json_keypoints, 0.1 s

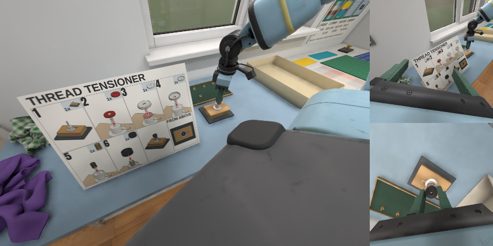R 424 -460 855, -1 0 -100, -44 90 0, 29. L 422 147 1109, 59 -76 -28, -79 -47 -38, 110. Base. Head -42 50. Camera 203 -52 1201, 48 -43 -77, -67 -74 0
{"right": {"points": [424.8, -460.0, 975.3, 434.8, -482.1, 855.2, 413.2, -438.0, 855.3]}, "left": {"points": [351.5, 238.1, 1142.2, 370.1, 116.1, 1083.7, 473.4, 177.2, 1133.7]}, "base": [0.0, 0.0, 0.000], "head": [-0.734, 0.871]}

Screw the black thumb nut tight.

{"right": {"points": [424.8, -460.0, 976.9, 441.2, -487.1, 856.9, 406.9, -433.0, 857.0]}, "left": {"points": [351.4, 238.2, 1142.1, 369.9, 116.2, 1083.7, 473.2, 177.3, 1133.7]}, "head": [-0.732, 0.872]}
